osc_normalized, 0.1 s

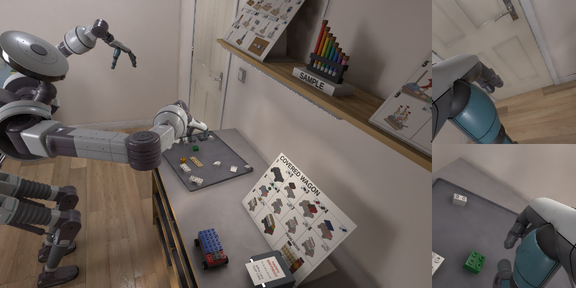R 852 -174 81, 5 -1 -100, 98 -18 5, 9, tips 24 37 134, 26 79 135, 9 55 93. L 601 482 330, 0 0 -100, -98 -18 0, 119, tips 21 14 152, 30 -130 154, 6 -130 154. Camera 269 -1279 866, 46 71 -53, 87 -47 11

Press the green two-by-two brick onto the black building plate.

[0.011, 0.046, -0.050, 0.000, 0.000, 0.000, 0.84, 0.000, 0.000, 0.000, 0.000, 0.000, 0.000, 0.000, 0.000, 0.000, -0.001, -0.001, 0.000, 0.000, 0.000, 0.000, -1.00, 0.000, 0.000, 0.000, 0.000, 0.000, 0.000, 0.000, 0.000, 0.000]
